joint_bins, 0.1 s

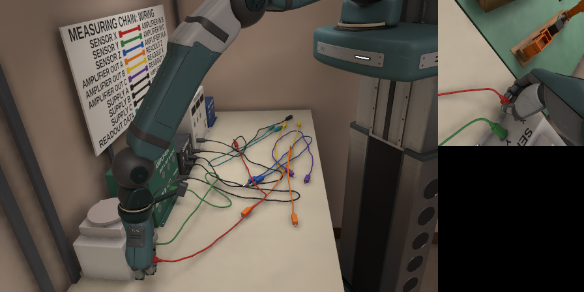R joints -9 86 56 30 -56, 652 79 49, -13 -53 -84, 41 74 -53, 8, tips 16 36 123, 23 59 125, 6 59 124. Torso joints 848. Base. Camera 659 647 567, -28 -85 -44, -93 35 -9

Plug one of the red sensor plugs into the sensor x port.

128 128 128 128 128 0 127 129 127 128 128 128 128 128 128 128 128 128 128
